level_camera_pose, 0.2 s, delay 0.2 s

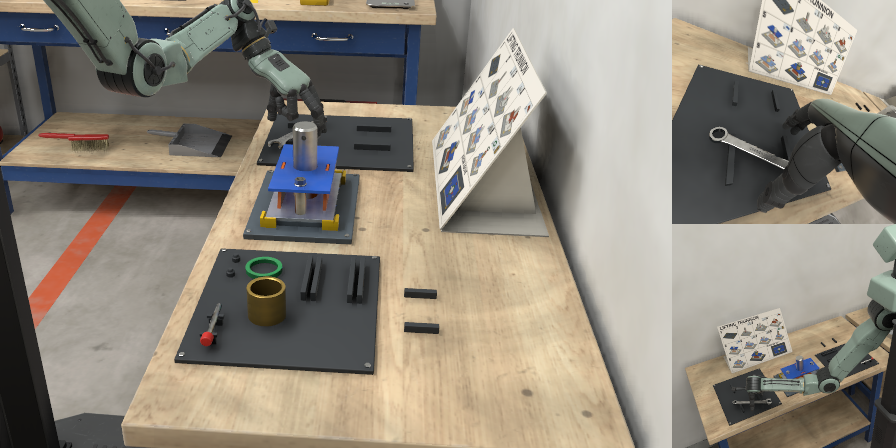R -84 608 1606, 7 99 10, 80 0 -60, 115, tips 20 -11 148, 31 123 149, 8 124 150, -13 48 79. Base. Camera 1512, 1 47 88, 100 -1 0
R479652651507599510580500440115t500500500i500500500m500500500r500500500 B500500500

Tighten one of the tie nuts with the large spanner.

R479651651504599510592500462081t500519501i500481501m500484499
